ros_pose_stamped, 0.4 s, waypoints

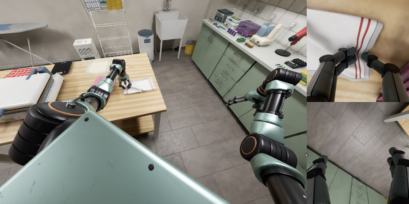R 656 -237 162, 0 0 -100, 0 100 0, 126, tips 0 -75 146, 12 74 147, -12 74 147. L 518 568 17, 0 0 -100, -78 63 0, 10, tips 0 17 145, 12 -11 146, -12 -10 146. Camera 115 39 681, 49 30 -82, 53 -85 0
right_pose: {position: {x: 0.6561, y: -0.2372, z: 0.1625}, orientation: {x: 0.000, y: -1.000, z: 0.001, w: 0.001}}
right_gripper: {position: 0.1261}
right_thumb: {thumb_x: 0.0000, thumb_y: -0.0749, thumb_z: 0.1456}
right_index: {index_x: 0.0115, index_y: 0.0736, index_z: 0.1467}
right_middle: {middle_x: -0.0115, middle_y: 0.0736, middle_z: 0.1467}
left_pose: {position: {x: 0.5184, y: 0.5680, z: 0.0173}, orientation: {x: -0.429, y: 0.903, z: -0.001, w: 0.001}}
left_gripper: {position: 0.0104}
left_thumb: {thumb_x: 0.0000, thumb_y: 0.0168, thumb_z: 0.1452}
left_index: {index_x: 0.0115, index_y: -0.0111, index_z: 0.1462}
left_middle: {middle_x: -0.0115, middle_y: -0.0101, middle_z: 0.1460}

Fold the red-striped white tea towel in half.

right_pose: {position: {x: 0.6563, y: -0.2371, z: 0.1630}, orientation: {x: 0.000, y: -1.000, z: 0.001, w: 0.001}}
left_pose: {position: {x: 0.5206, y: 0.5646, z: 0.0153}, orientation: {x: -0.430, y: 0.903, z: -0.003, w: 0.000}}
left_gripper: {position: 0.0058}
left_thumb: {thumb_x: 0.0000, thumb_y: 0.0182, thumb_z: 0.1452}
left_index: {index_x: 0.0115, index_y: -0.0046, index_z: 0.1464}
left_middle: {middle_x: -0.0115, middle_y: -0.0042, middle_z: 0.1462}
